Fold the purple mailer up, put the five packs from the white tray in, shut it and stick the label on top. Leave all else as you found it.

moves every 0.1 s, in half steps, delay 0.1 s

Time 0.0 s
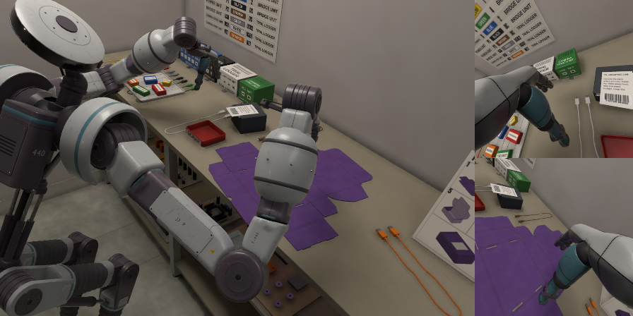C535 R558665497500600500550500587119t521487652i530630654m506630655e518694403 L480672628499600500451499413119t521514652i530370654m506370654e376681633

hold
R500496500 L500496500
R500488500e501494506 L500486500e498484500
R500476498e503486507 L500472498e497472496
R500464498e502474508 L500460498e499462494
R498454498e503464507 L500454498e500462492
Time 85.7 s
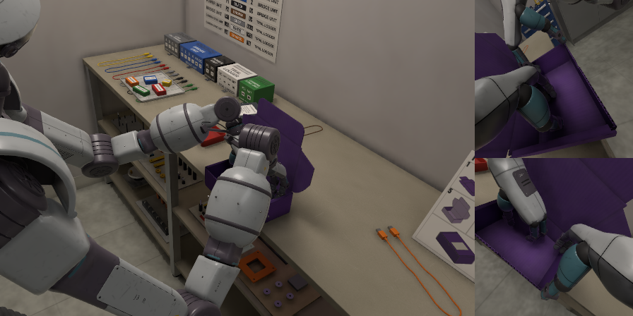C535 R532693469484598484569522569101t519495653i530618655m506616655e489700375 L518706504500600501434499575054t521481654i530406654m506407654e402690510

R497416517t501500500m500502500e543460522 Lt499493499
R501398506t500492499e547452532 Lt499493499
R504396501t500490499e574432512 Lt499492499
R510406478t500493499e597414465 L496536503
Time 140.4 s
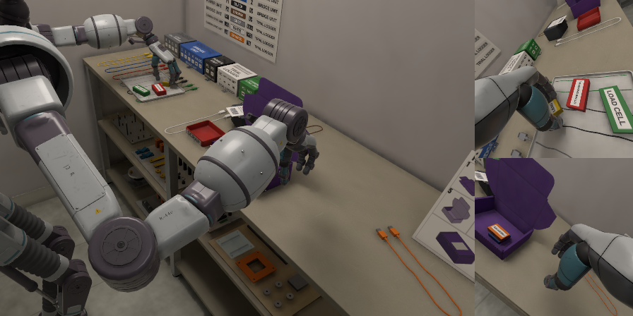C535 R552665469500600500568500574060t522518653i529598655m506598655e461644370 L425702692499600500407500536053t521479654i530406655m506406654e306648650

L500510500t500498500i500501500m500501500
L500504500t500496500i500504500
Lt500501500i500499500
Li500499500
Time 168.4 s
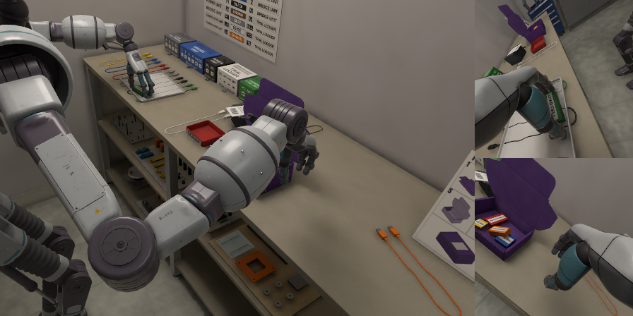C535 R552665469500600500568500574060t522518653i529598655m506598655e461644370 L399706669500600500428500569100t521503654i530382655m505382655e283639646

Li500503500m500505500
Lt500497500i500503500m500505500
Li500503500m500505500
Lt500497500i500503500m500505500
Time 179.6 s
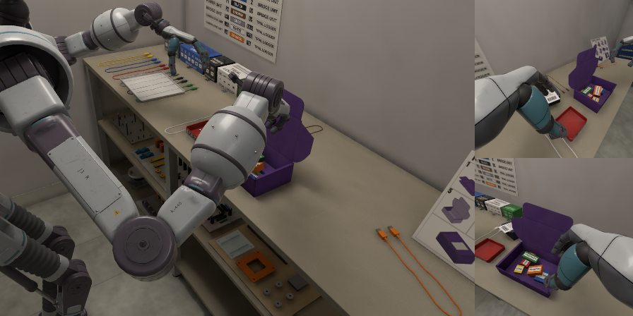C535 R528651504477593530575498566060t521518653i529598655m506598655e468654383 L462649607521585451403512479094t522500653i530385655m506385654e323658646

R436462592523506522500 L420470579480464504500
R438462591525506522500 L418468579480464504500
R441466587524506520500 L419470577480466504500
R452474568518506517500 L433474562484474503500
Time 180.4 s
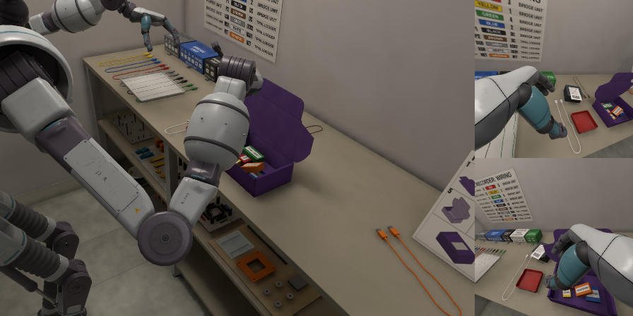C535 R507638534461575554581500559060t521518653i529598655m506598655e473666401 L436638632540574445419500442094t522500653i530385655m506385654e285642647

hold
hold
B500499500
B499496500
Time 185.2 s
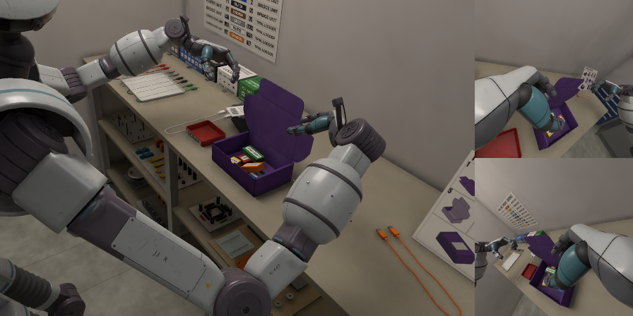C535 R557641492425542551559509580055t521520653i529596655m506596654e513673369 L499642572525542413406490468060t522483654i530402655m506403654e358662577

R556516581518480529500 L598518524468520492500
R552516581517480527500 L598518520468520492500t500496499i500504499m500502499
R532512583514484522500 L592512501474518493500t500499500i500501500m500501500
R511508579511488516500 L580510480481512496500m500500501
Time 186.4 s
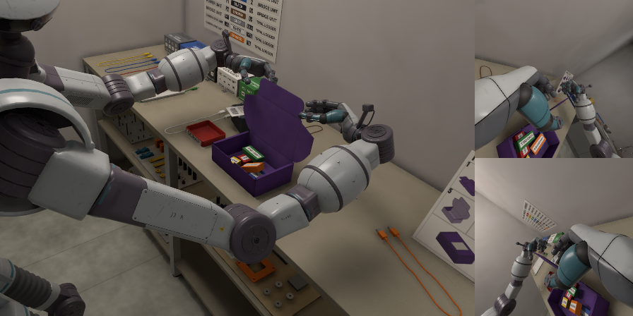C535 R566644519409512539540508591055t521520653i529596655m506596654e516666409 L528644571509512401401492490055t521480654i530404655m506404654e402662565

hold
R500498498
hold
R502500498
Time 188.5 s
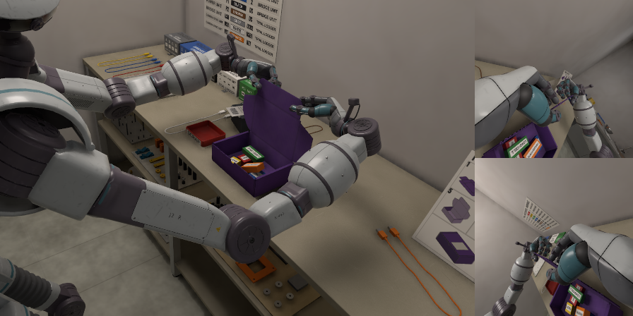C535 R559644526409514540541505591021t522535653i530573654m506580654e514669412 L533644562509514401401495490018t522464653i530428655m506423654e404664563

R498498498521500471500t499505500i500501500m500496500 L498500498521500471500t500501500i500506500m500505500
R498500498524500467500t500505500m500495500 L498500498524500467500i500501500m500505500
R498502498524500467500t500505500m500495500 L498502498524500465500t499502500i500501499m500505500
R498504498524500467500t500500499m500495500 L498504498524500467500m500505500
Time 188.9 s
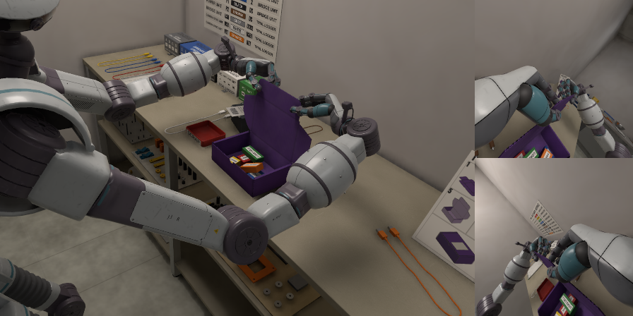C535 R559644526414527543540483590013t522540654i530573655m506575654e512671413 L533645562514526405402517490013t522464653i530431655m506429655e404666561

R496506499524500467500t500499500m500495500 L498506498524500467500m500505500
R498506498526500466500m500495500 L497506496524500467500t500497499i500503499m500500499
R498506498526500466500m500495500 L497508496524500465500t501486497i499509497m500502498
R498508498524500467500m500495500 L497510496524502465500t501476493i499515494m500504497
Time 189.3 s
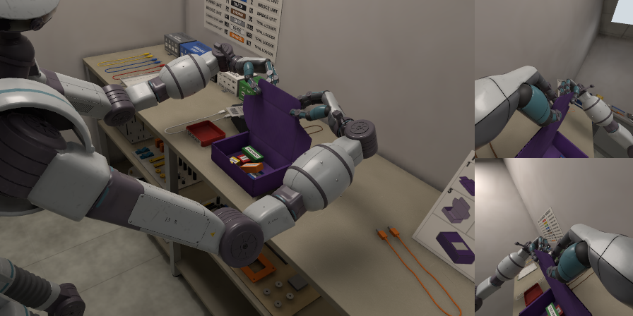C535 R559646526422538549533459585012t522540654i530575655m506569654e510673413 L533646562522538410409540495012t522464653i530430655m506433654e404669559

R495510497524500467500t500511497i500493498m500498499 L497514494524502467500t501471490i499521491m500507496
R495512497524498467500t501521493i499486495m500496497 L497514494524502467500t499476491e496514491
R496512499524498467500t502529489i499481493m501495496 L497518494524502467500t498478492i500524491m500504499
R498514500524498467500t501525491i499480493 L497520496526502466500t497480493i500524490
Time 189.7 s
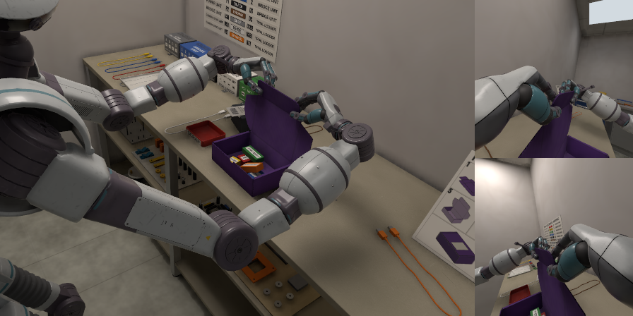C535 R558648525432547556521439577004t524545652i530574655m506564652e508677414 L532647562533546418421561503001t525455652i529429655m506439650e403673557

R498514500524500467500i500481493 L499522494526504466500i498522491
R496514499524498465500t499523491i500484494m500496498 L498520492526504466500
R496516499522498465500i500485494m500494498 L496522491526506466500
R494520499522496465500 L499526494526506468500t496481493i498524490m501504498
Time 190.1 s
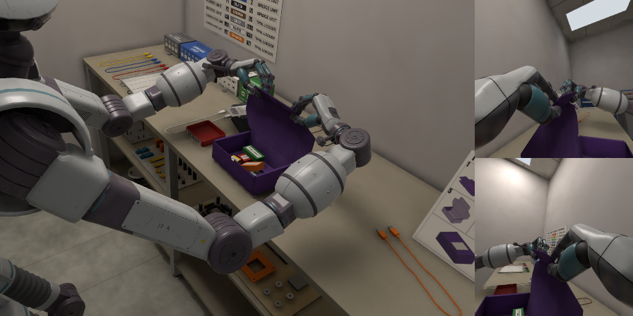C535 R558650525444551566505423564001t524546652i530571654m506564652e504680414 L532650562545550427437577514000t526454652i530430655m505438652e403677553

R496522501522496465500e492510502 L501528494526506468500
R496524501522496465500e494508501 L501530494526504468500t495482493i497521491m501506496
R496522503520498466500t498522491m500491496 L498528492528504468500
R496522501520498466500 L498528492529506470500
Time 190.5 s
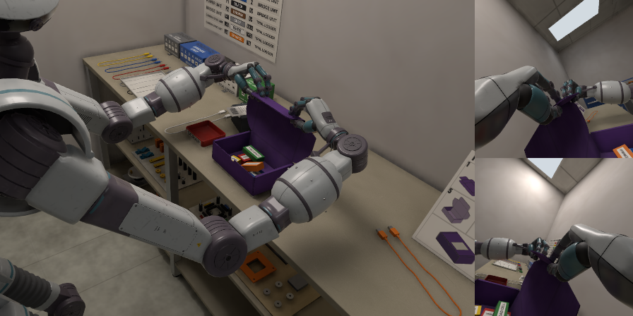C535 R558652525457550575486414549001t524547652i530569654m506567653e502683415 L531652561558549435457586527002t526455652i534431655m506435652e403681549

R494524501518496466500 L501530494529506472500i498521491m501510496
R494526501518496466500 L501532496529504472500
R496528501518496466500e497504496 L501532496529502472500
R496528501518498466500e506502478 L501534496527502472500
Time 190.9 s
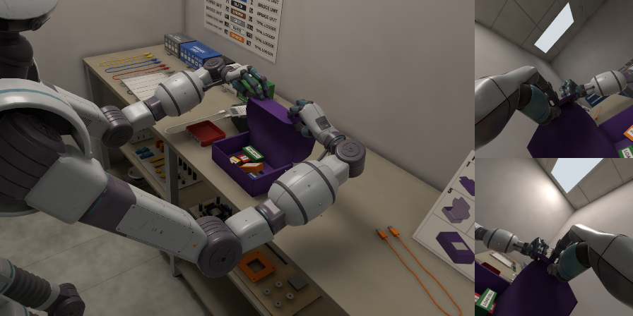C535 R557655524468545583465413534001t523547652i530569654m505567653e499685416 L531655561570545444479588543002t523455652i532432655m506434653e404684546

R496528503514498469500t499521492i500487494m502490496e508500478 L503534495526502477500t501478492i497519492m500507498
R498528502511498471500 L504534497525502481500
R499524504505498483500 L506530497517502493500
hold
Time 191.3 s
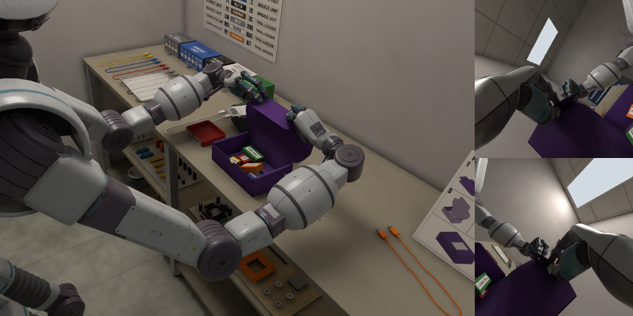C535 R557657524477538590447418521002t522547652i530569653m506569654e499686414 L530657560578537450497583556003t522455651i531431655m505431654e404686543

Rt500520492i499488495m501486493 L508518498505502507500
Rm501485493
hold
R501514504490500502500t500510497i500494498m500492497 L508516498502500512500t501489496i499510496m501505498
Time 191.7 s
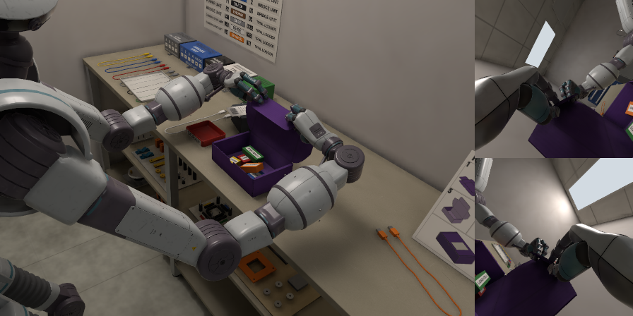C535 R557657524477537590447418520002t522547652i530569653m506569653e498686414 L530657561578536450498582557003t522454651i530431655m505431654e405686543

R501510504487500507500t500501500i501500500m500499500 L508514500497500517500t499500500i500501500m500501500
R503506506481500516500t500499500i500501500m500501500 L508510500492500524500t500501500i500499500m500499500
R505500505474498525500i500501500 L509502502486500533500e490490520
R507492505472498532500t501500500m500500499 L509496502481500538500t500501500i500500499m500500499e490486522
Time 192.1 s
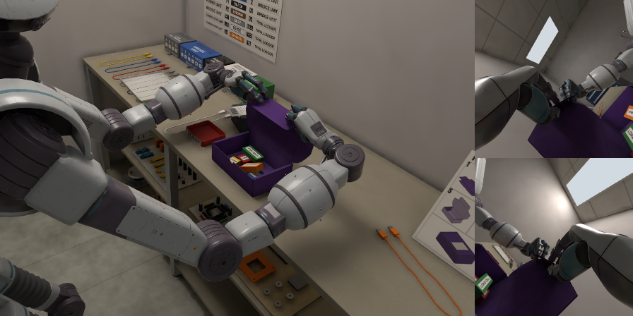C535 R557657524474541587453416526006t521545652i530570653m506572654e499686414 L530657561575541448491584553007t522456652i530429656m505428655e405685544

R507488503472500534500t501499500i500501500m500500499 L507490503477500539500i500500499e492484520
R506484501472500536500t501495500i500505500m500504500 L505488503475500538500t500505500i500496499m500497499e495484517
R508484500474500536500t500489500i500512500m500511500 L503486506474500536500t500511501i500488499m500490499e495484517
R510486498474500534500t500486501i500517501m500513501 L502486510474500536500t500514501i499484499m501486500
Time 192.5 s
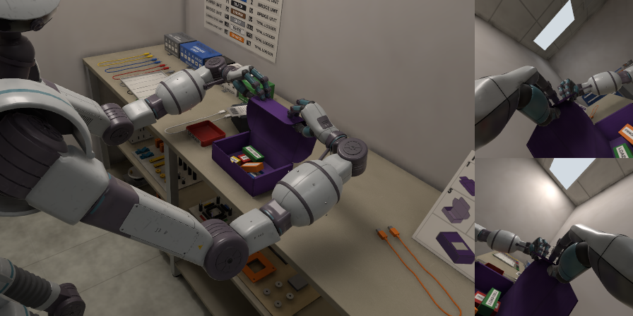C535 R558655524463549578473413542011t522542652i530574653m506574654e502684412 L531655561563549440470587540012t522459652i530425655m505426654e404682548

R511486496476500533500t500486501i500515501m500513501 L499486515474498536500t500515502i499482499m501486501
R514486489476502533500t500486501i500512501m500512501 L495486517476498535500t500514501m500489501
R516486487476502535500t500491500i500506500 L493488518476500535500i500494500m500492500
R517488484476500533500t500496500 L492486520476500533500i500499501
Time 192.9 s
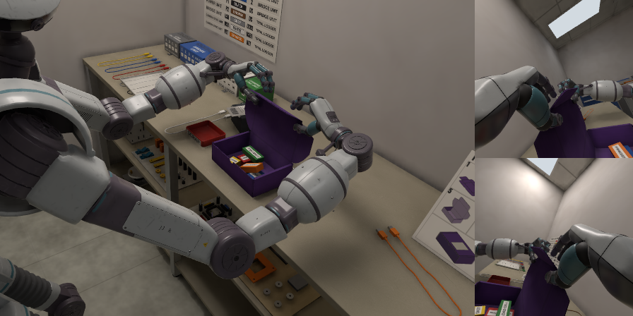C535 R560652523451552570493418556045t522525653i530592655m506590655e506680411 L530652564551552432448582525047t522476653i530406654m506410654e403679552

R519488484476500533500t500499500 L490488524476500533500t500501500i500501501m500498500
R522488479476500533500 L487488529476500533500t500499500
R527486472474500534500 L483486536476500533500
R532486463474504532500 L478484543478496535500
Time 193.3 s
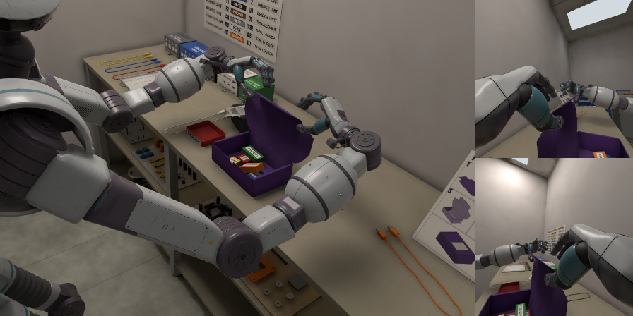C535 R563649518438550561511429570050t522523653i530593654m506593655e510676408 L527649568538550422430571512051t522478653i530407655m506407654e402674556

R533486461472510526500e526476454 L475486541484490536500
R524492469470516516500 L478490533496484533500
R514494479468520504500 L485494519508480531500e444482539
R504498491468524494500 L491498508516476528500e444482537
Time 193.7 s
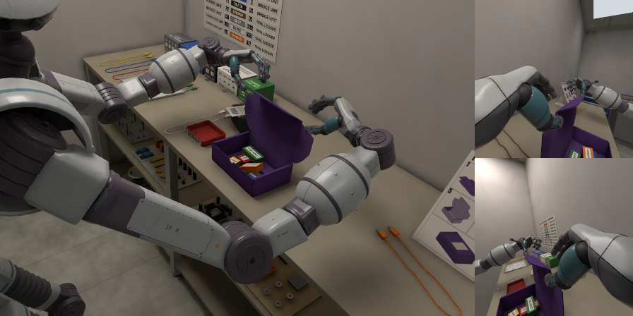C535 R569646512435552555526447581050t522523653i530593654m506593655e515671400 L523647576532552421415553500050t522478653i530407655m506407654e396670563

R500500498469526488500 L496502501519474527500
R496500503471526485500 L500498498523474524500
R496504503471526485500 L503502495525474524500
R496504503471526485500 L503502495525474522500
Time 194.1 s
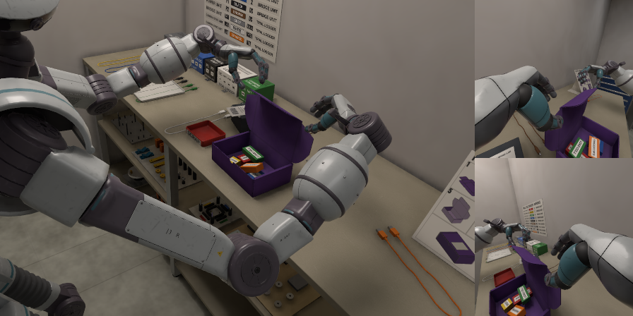C535 R569647511449568552538463585050t522523653i530593654m506593655e517669389 L522647577533568435407536491050t522478653i530407655m506407654e386665570

R496502503471526485500 L503502495523474522500
R497502505471526485500 L503502495523474524500
R495500507471524485500 L503502495523474524500
R495502507468524484500 L505502495525474524500
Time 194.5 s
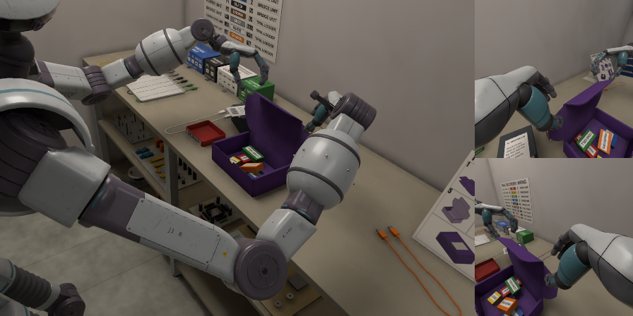C535 R570648512465582544550477583050t522523653i530593654m506593655e520664383 L523648577531583453405523479050t522478653i530407655m506407654e381659575

R495506505468526484500 L505504495525474524500
R497502507471526485500 L505502495525476524500
R497502507471526485500 L505502495523476524500
R497504507469524486500 L507504493523474524500
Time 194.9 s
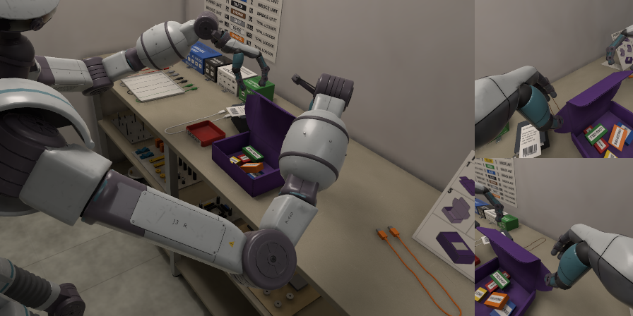C535 R570649512480593531563488577050t522523653i530593654m506593655e524657383 L523650577523593472407512465050t522478653i530407655m506407654e382652578

R498504509469524486500 L507506495523474524500
R498506509469524486500 L507504495525476524500
R498506509468526484500 L507504495525476526500
R498504509473522487500 L507506495521478522500
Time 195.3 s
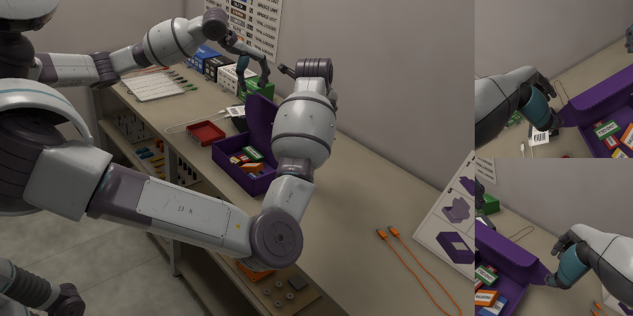C535 R570650513493599513575497566050t522523653i530593654m506593655e527651389 L524651577510599490413504450050t522478653i530407655m506407654e390646579

R497502507480516490500 L505506495516484517500
R498504502487508494500 L504504497510490510500
R498502502493504497500 L502500498
R500500500
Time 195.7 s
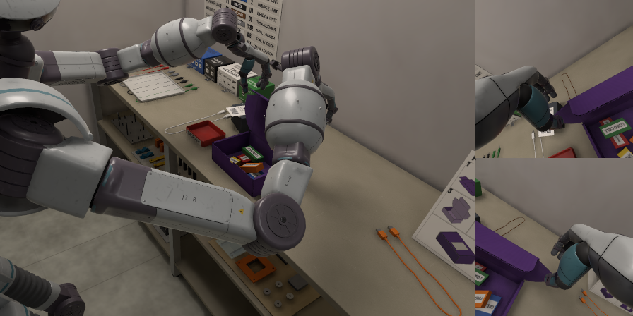C535 R570651513500600500581500559050t522523653i530593654m506593655e528646396 L524652576501600500419500441050t522478653i530407655m506407654e397642577

hold
hold
R489514494500502500500t500502500i500499500m500498500 L493516497500502500500t500498500i500502500m500502500
R482528489500504500500t500505500i500496500m500494500 L491532496500504500500t500495500i500505500m500505500
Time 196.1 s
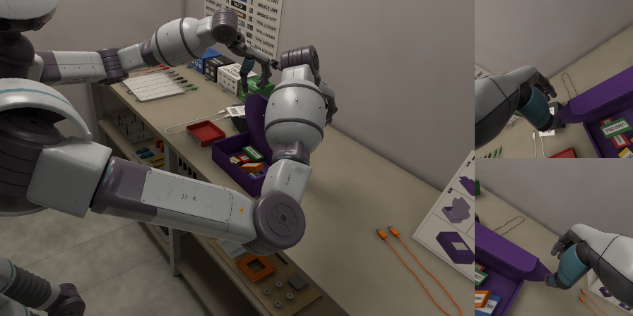C535 R570651513500600500581500558050t522523653i530593654m506593655e528646396 L524651576501600500419500441050t522478653i530407655m506407654e398642577

R482546489t500505500 L491548496500504502500i500505500
R489552494500502500500t500505500i500496500m500494500 L496552499500504500500t500495500i500505500m500505500e482518500
R496552499t500504500i500496500m500494500 L498552500t500496500i500505500m500505500
R498544500t500504500i500496500m500494500 L500542500t500496500i500505500m500505500
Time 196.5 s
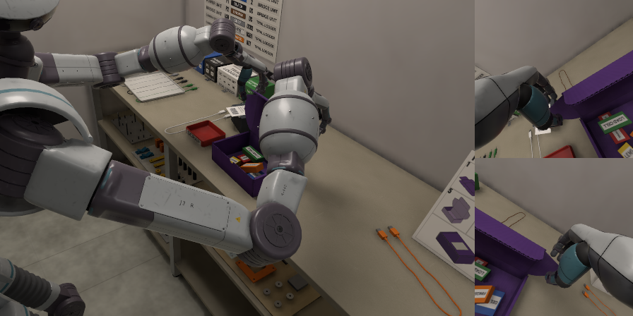C535 R567660511500600500583500556039t522528653i530589654m506586655e527651393 L523661576500600500418500443039t522473653i530413655m506413654e394645577

R500524502t499504500i500496500m500494500 L500522500t499496500i500505500m500505500
Rt499504500i500496500m500494500 L500508500t499496500i500505500m500505500
Rt500504500i500496500m500494500 Lt500496500i500505500m500505500
Rt500504500i500496500m500494500 Lt500495500i500506500m500505500
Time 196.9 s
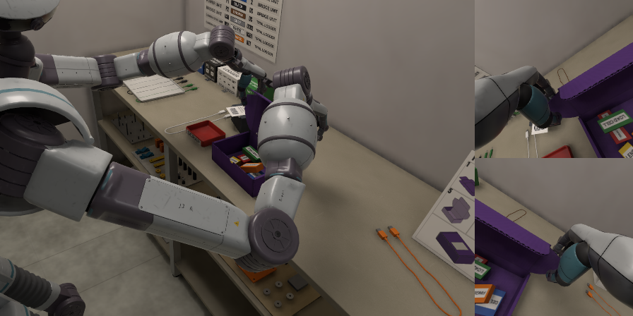C535 R567664511500600500583500557028t521533653i530584654m506579655e525654392 L523665576500600500417500444029t521468653i529419655m506419654e393648577

Rt500504500i500496501m500494500 Lt500495500i500506500m500505500
Rt500505500i500496501m500494500 L500500500500498500500t500495500i500506500m500505500
R498500498498506502500t500505500i500495500m500494500 L500500498498494502500t500495500i500506500m500505500
R495500497499514504500t500505500i500493500m500494500 L497500496496486503500t500495500i500506500m500505500
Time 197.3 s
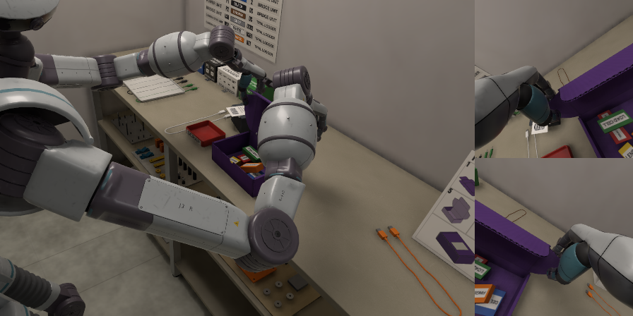C535 R567664511500600500583500556017t521538653i530579655m506571655e525654392 L523665576500600500418500443016t521462653i529426655m506425654e393648577

R493498497497524507500t500505500i500493499m500497499e502494520 L495498495495476505500t500495500i500506500m500505500
R491500496496534509500t500505500i500494500m500500499 L493498493491466508500t500495500i500506500m500505500
R489498496494538511500t500505500i500494500 L492498491492462510500t500495500i500505500m500505500
R489500496492540514500t500505500i500495500 L493500493490460512500t500495500m500505500
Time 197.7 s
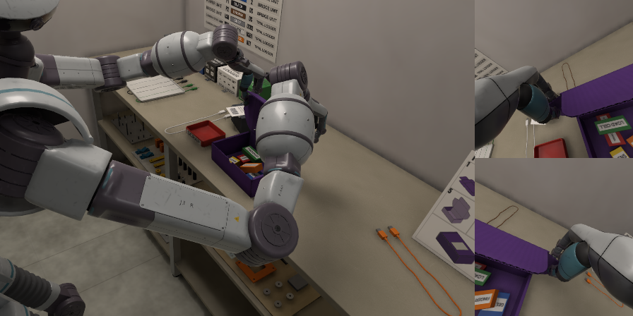C535 R565664510495600499591505540006t522544653i530571655m506568654e525653395 L521664574497600495430494429004t522456653i529433655m506431655e396648575

R491498498493538518500t500505500i500494500 L492500491488462512500t500499499i500502499m500501499
R491500498494536520500t500505498i500496498m500497499 L492500491484464513500t501489496i500508497m500504497
R491500498496536521500t502514495i499491496m501492497e501488535 L494502491480464512500t503478492i500514494m501508496e534494487
R489500498496534523500t504524490i499486493m501488495e510470520 L494500491478464512500t504472489i499517492m501511495e534490487
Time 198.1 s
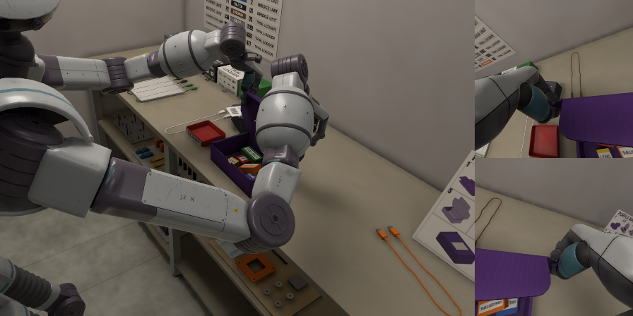C535 R562664510482598498597518515001t520546653i530565654m506571655e524653403 L519664573492598484451482415001t520455653i530437654m505431655e403648572

R489498498496534523500t505526489i499486493m501488494e518456511 L496500491478466512500e528476497
R487498498497534525500i500486494m500487495e520450506 L496500489480466512500t505473489m501511495e518462507
R487500498501536524500m500488495e516456501 L494500489479466508500t507474490i502517493e509454513
R487500498503536524500t506525490e515460493 L493500487477464507500e501458514
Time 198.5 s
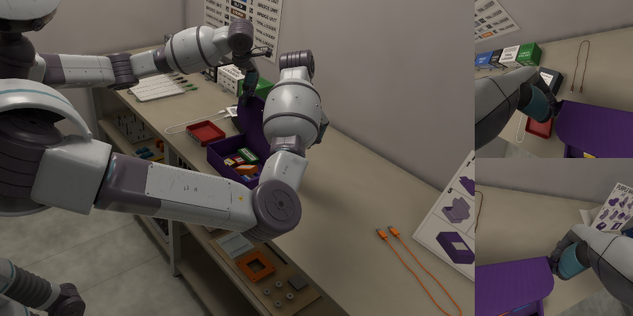C535 R560664509467594503594533491000t520548652i530565653m505569654e527646406 L518664570491594468474467409000t518453652i526437654m506432654e408643572

R485502499505536524500i498485493m501490495e514464489 L493502487474464505500e498470513
R485504499507536525500e514470487 L493502487474464503500e501492504
R486504501509536525500e504490489 L495504487476464503500
R485506499508536523500e497512493 L495506485476464501500
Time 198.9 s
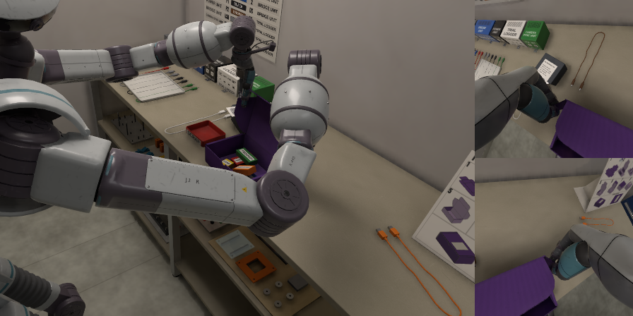C535 R557664509456588515583547470000t522547653i529566654m505567653e530639404 L517664568498588453498453412000t521454653i528436655m506433654e408637574

R482506500512536520500 L493508483476464494500t505472489i501519491m500508497
R479508498518538517500t502526490i500482493m501492497 L490510482478462490500
R477510498521538514500 L490512480479462488500
R475512499521538514500t500528489 L492514477479462486500
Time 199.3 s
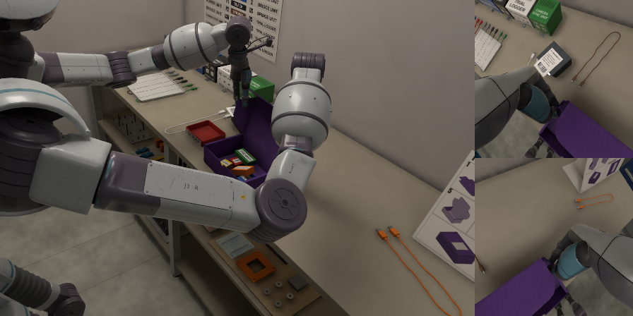C535 R554663509454583533569556455003t524545653i528568654m505568653e529642402 L516664565514582445517444419003t523457654i526436654m506433654e406642573

R474516501523538512500 L491516475482462483500
R470520502524538508500 L491518475484460483500t502467488m500507498
R466522503525538501500 L490520471490462480500i502518492
R464524503524536497500e479552457 L490522469493464475500
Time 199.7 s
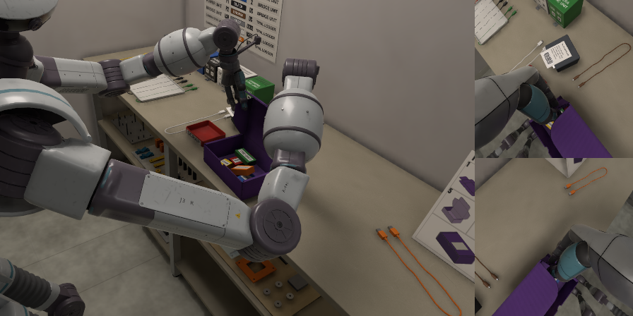C535 R550664508466578553557562445009t523539655i528567654m505569653e527650396 L514665561536578449531438428009t522464655i526436654m506433653e400651573

R462530503527530493500t502536487 L488526470499470472500e440556495
R460534502530522488500 L484532469500476467500t504461486m501505498
R459540498533512483500 L482538469503486463500
R458546496533504479500 L480542469507494460500m501509497
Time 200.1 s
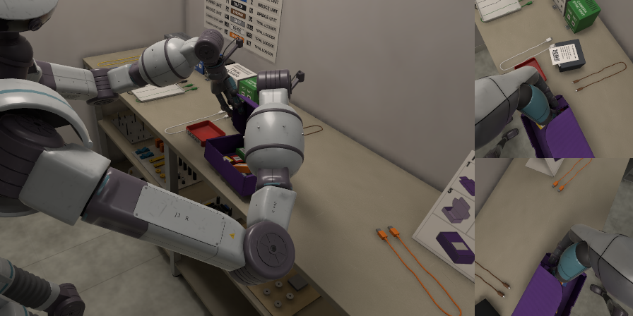C535 R545666506489573568554562442011t521536655i528566654m505570654e524658387 L511667557559572465534438429011t520466655i525437654m506432654e389659572

R460550495532498477500 L480544471511500461500
R460552495532496477500 L480546471513502463500
R465552497530492476500e455546417 L483548473514506465500e406544486
R467554496528488474500e455538417 L483550475516508464500e405538484
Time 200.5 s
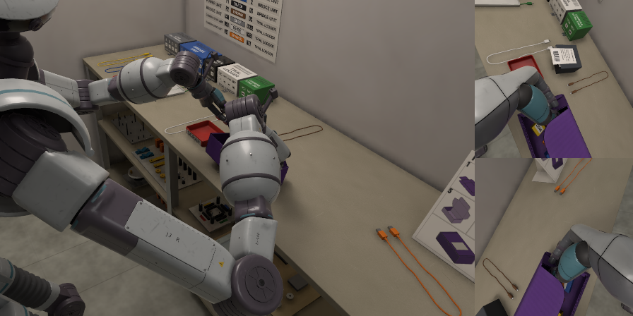C535 R540672503507560579567557451012t520536655i529566654m506571655e517667372 L506674553576560476520443421011t518465655i525437654m507431654e372670571

R473556495528488474500e454536419 L484550479516508466500
R476554494526488477500 L484550483516508468500
R483546495523488483500 L488540490511508473500
R491540498517490491500e456532450 L493536497504508481500
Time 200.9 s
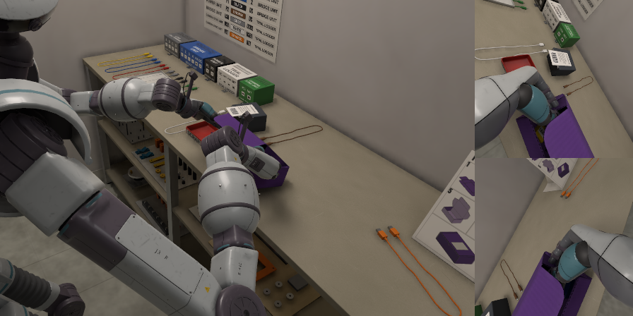C535 R536679500517546587580545460012t519536655i529566654m505571655e509674358 L502680551587546484507454411010t518465655i525437654m507431655e355677567

R498532502512490500500e469520465 L502526500498508490500
Re485506476
R503516506t507539487i500486493m501488495 L506512499m499511495
hold
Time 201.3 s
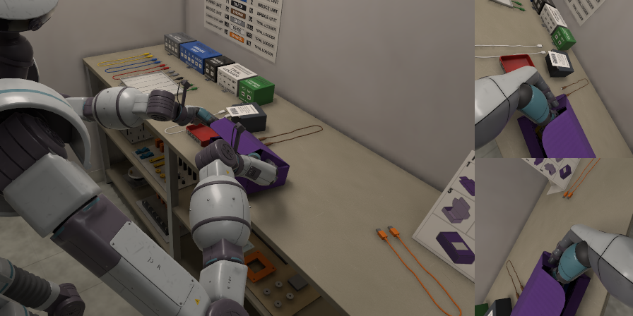C535 R536682500519541589583542463012t518535655i529565654m506571655e504679353 L501683551590541485504458409010t516465654i526437654m507431655e349680564

hold
Rt505528492i501490496m500491497 L506510499492508500500t507472493i503513495m500508497
Rt501508498i500497499m500497499 L506510499t502492499i501503499m501503499
Rt500499500i500500501m499500500 Lt500501500i499500500m501500500
